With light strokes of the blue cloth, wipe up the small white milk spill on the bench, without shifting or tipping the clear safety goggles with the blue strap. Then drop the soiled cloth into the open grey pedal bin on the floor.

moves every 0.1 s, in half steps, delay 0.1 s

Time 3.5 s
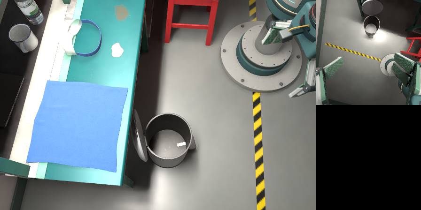C570 R585673341491600497481502598164e653514463

hold
R493500498
R482502498500500503500
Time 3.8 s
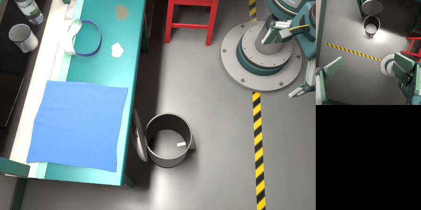C570 R585673341491600497481502598164e653514463

R462508495500498506500
R441510493498496507500
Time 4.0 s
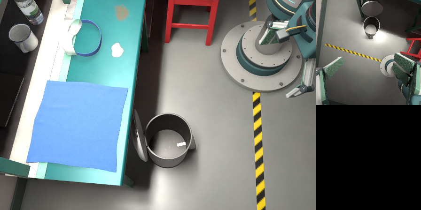C570 R582673341490599497481501598164e652515462

R418514489497496511500
R405514491497498514500
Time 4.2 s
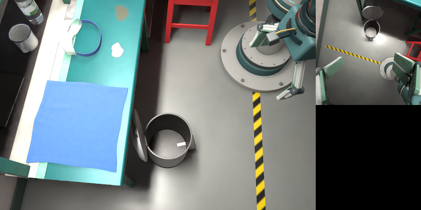C570 R572675340486599495479502598164e648516458

R398516489498498516500
R396516489498496516500
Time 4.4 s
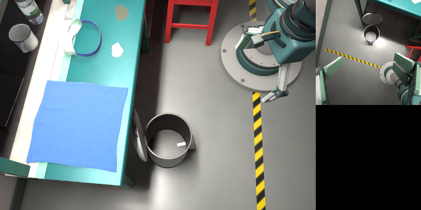C570 R561677338482598495478501597164e644517455

R397516488497496517500
R398516489497496520500
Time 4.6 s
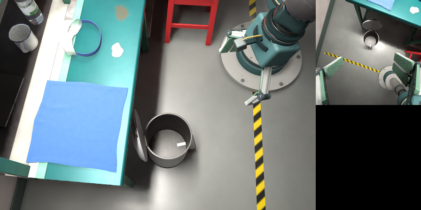C570 R552678337479597494476501597164e642518453

R398516489497496520500
R397516488498496518500
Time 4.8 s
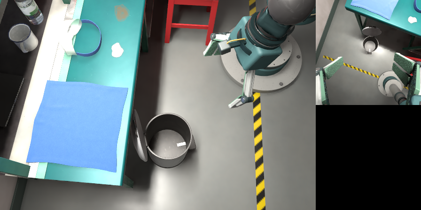C570 R538681335471595492474500597164e636521448

R397516488497496517500
R398516489497496517500
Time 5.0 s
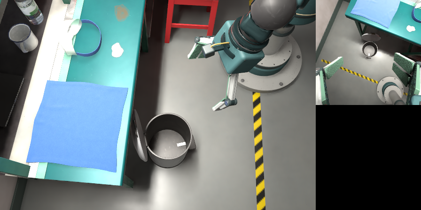C570 R527683334467594491472500596164e631524444

R397516490497496517500
R400516488495496518500
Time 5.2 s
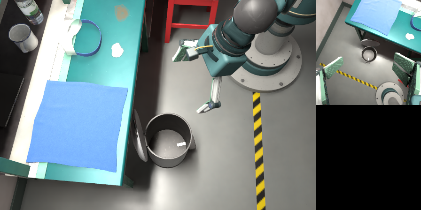C570 R518684333464593490471499596164e628525443

R398516489497496520500
R398516489498496518500
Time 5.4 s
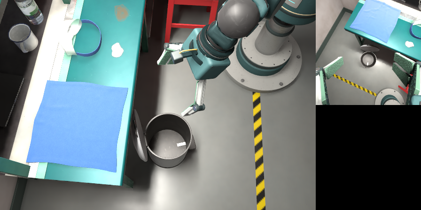C570 R504686331457590488469498595164e621529438

R397516488497498517500
R397514488495496518500
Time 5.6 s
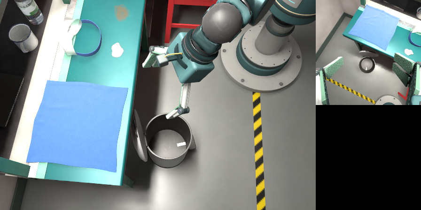C570 R495688330454588487468498595164e618531437

R397514488495496518500
R398516489497496517500
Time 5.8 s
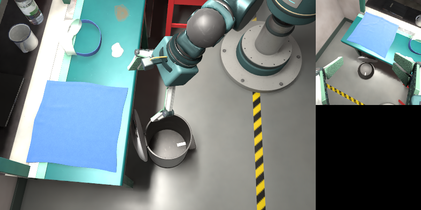C570 R484690329450585485467497594164e612535434

R398518489497496517500
R397518488497496517500
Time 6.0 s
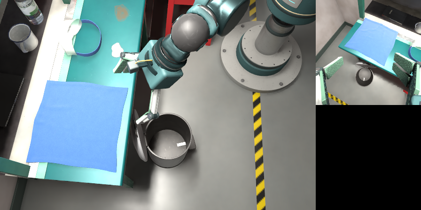C570 R470692328445582483465496594164e604541430

R398520486495496518500
R400526488495496518500
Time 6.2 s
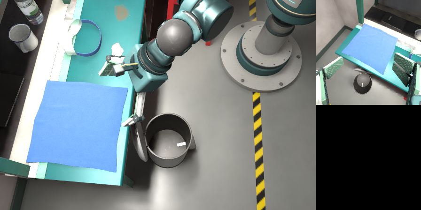C570 R461694326442579482464495593164e601543429

R404532489497496517500
R404538489497496517500
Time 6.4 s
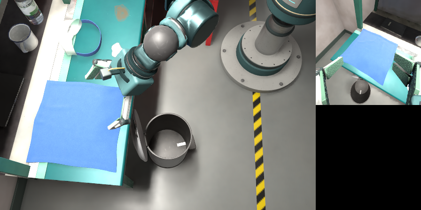C570 R450697325438576480463494593164e595548426

R413548489497496517500
R424564490495496515500
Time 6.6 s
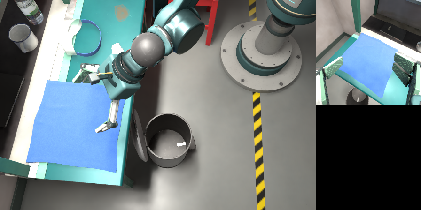C570 R440701324434572479462493592164e588555424

R438578493495496515500
R453586495497496514500
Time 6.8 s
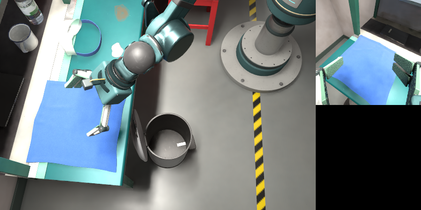C570 R430712323430567476461491592164e579566419

R472580496
R482570498
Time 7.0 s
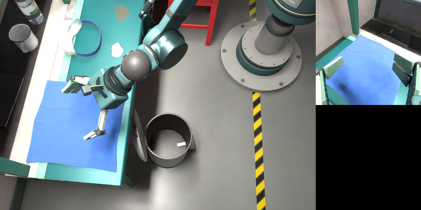C570 R426721322428564475460491591164e574573416

R492550500500500500500
R497534500500500500500
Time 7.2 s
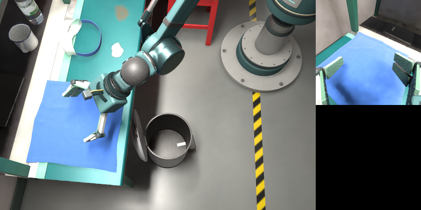C570 R425727322427564475460491591164e572577415

R500516500
hold
